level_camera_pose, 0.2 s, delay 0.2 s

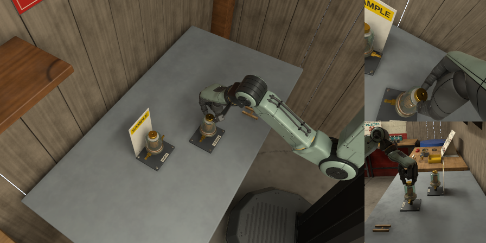R 98 833 608, 0 100 0, -61 0 79, 14, tips 15 32 149, 21 76 150, 9 54 85, -13 51 74. Camera 974, 0 82 57, 100 0 0
R525708402500600500439500579014t500500500i500500500m500500500r500500500

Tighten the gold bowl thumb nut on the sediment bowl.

R524708402500600500439500579016t491500500i512501500
